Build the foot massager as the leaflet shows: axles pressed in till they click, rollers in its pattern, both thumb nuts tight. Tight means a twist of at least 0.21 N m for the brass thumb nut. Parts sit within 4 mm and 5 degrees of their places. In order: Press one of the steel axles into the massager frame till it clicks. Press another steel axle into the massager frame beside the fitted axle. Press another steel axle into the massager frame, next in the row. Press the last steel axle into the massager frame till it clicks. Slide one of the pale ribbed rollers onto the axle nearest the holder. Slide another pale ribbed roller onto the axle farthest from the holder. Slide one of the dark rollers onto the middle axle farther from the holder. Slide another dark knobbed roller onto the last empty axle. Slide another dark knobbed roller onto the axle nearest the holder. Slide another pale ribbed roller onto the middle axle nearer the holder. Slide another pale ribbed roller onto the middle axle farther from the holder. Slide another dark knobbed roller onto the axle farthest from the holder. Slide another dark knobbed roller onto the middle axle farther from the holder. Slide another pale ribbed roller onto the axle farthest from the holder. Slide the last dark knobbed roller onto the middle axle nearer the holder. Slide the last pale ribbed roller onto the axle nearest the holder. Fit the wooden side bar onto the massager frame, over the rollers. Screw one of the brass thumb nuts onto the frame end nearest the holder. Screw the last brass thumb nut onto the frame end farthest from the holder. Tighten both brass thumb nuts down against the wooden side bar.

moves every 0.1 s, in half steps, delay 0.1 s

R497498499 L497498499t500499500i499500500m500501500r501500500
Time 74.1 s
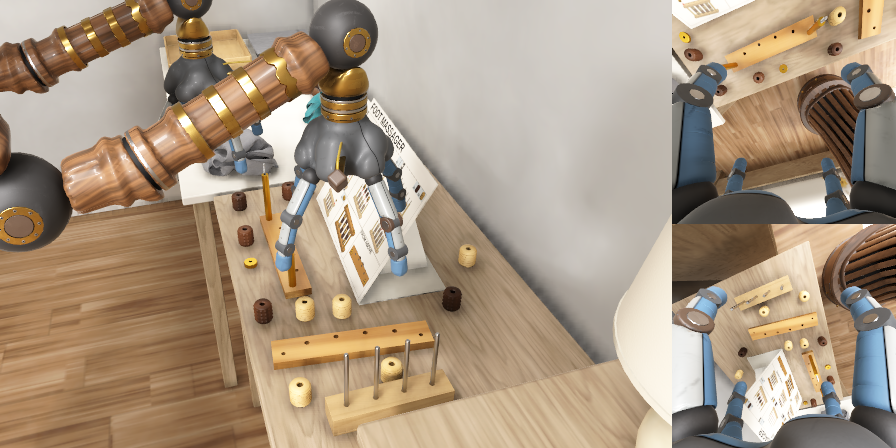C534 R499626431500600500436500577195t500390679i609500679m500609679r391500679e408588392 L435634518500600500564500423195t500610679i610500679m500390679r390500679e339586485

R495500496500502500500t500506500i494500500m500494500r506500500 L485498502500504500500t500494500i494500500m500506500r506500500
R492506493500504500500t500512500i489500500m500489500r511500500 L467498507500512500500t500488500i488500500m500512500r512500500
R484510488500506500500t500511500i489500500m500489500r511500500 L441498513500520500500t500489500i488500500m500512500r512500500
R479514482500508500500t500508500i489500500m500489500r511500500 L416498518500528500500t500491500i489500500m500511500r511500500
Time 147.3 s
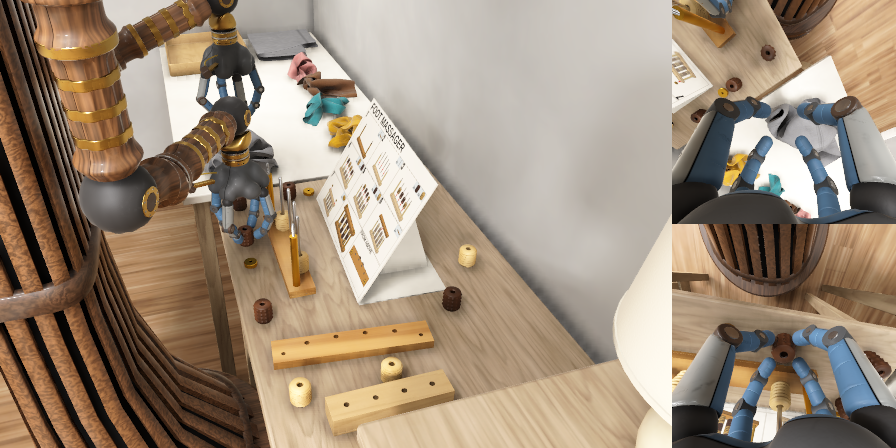C534 R443700540500600500534500594043t500469679i530500679m500531679r468500678e417616440 L434656605500600500411500454059t500539679i539500679m500461679r461500679e347607552

R498502497t500504500i494500500m500495500r504500500
Rt500504500i494500500m500495500r504500500
R499500498t500502500i494500499m500499500r504500500
Ri497500499m500498499r501500500
Rt500505497i491500495m500491495r507500496
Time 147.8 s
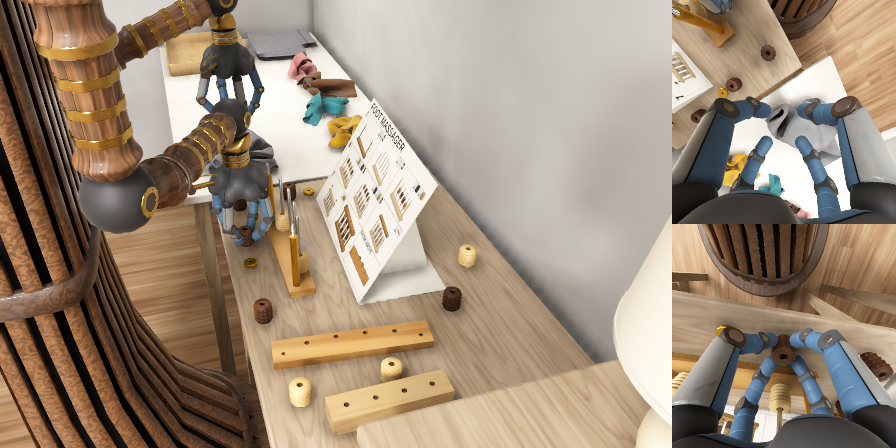C534 R443701540500600500534500594035t500473679i525500680m500527680r472500679e417616440 L434656605500600500411500454059t500539679i539500679m500461679r461500679e347607552

R499498498t500510495i485500492m500485493r514500493
R499482498t500512494i481500490m500482491r518500491
R501462497t500510495i485500492m500485493r514500493
R503438496t500507497i488500494m500489495r512500495
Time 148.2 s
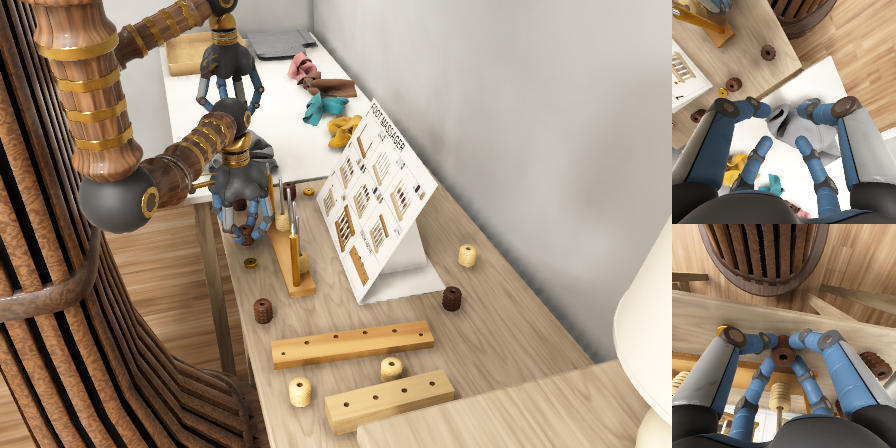C534 R443699540500600500534500594032t500474678i523500679m500526678r473500678e417616440 L434656605500600500411500454059t500539679i539500679m500461679r461500679e347607552

R507420496t500508496i487500493m500488494r512500494e492500502
R516412496500502500500t500509495i485500492m500486493r514500493
R527410494t500511495i484500492m500484493r516501492
R539414492498504501500i483500491m499483492r517501492
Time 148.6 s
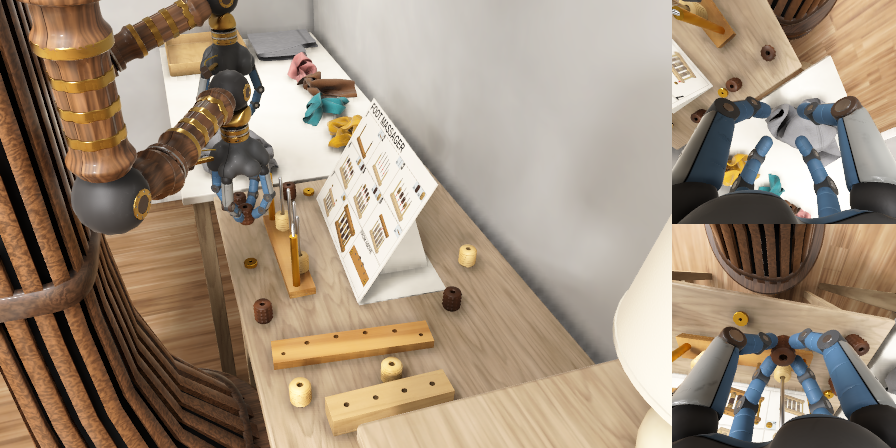C534 R446681539500600501535499594032t500474678i523500679m500526678r473500678e415616440 L433656605500600500411500454059t500539679i539500679m500461679r461500679e347608552

R551420489498506501500t500511495
R565428489498506501500
R571438488498506501500
R567448488500506500500
